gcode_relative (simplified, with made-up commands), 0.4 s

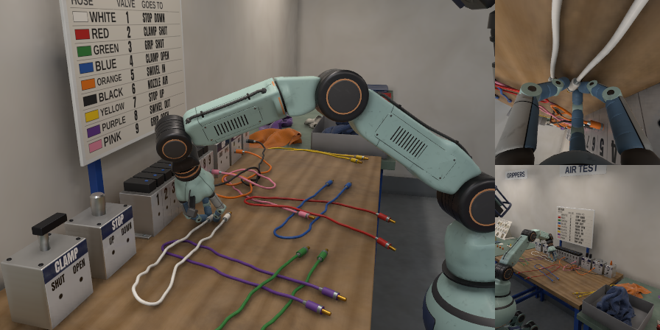R 564 69 16, -8 -47 -88, 98 -22 3, 11, tips 0 -22 147, 7 6 146, -8 5 146. Base. Camera 179 999 461, 28 -91 -30, -96 -29 -1

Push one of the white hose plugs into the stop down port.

G91 G1 X0.2 Y-0.8 Z-5.6 A0.2 B-0.3 C0.0 S6.7
M100 (thumb) 0.0 17.7 -11.9
M100 (index) -27.1 -15.9 -21.1
M100 (middle) 25.7 -15.0 -21.5
